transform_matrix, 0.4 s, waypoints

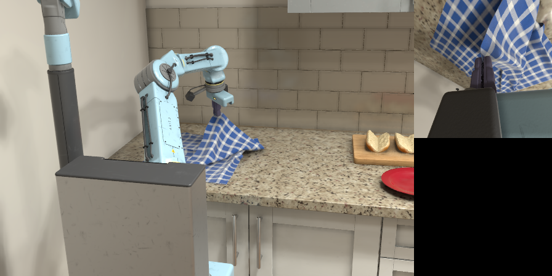R 697 67 1058, 23 2 -97, -62 -77 -17, 2. Base. Camera -973 -385 1541, 91 27 -32, 27 -96 -3
matrix: 0.747 -0.622 0.235 0.697 -0.643 -0.765 0.020 0.067 0.167 -0.166 -0.972 1.058; gripper: 0.002
base: 0.000 0.000 0.000

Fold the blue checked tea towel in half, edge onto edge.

matrix: 0.695 -0.623 0.361 0.764 -0.686 -0.724 0.072 0.145 0.216 -0.297 -0.930 1.048; gripper: 0.000
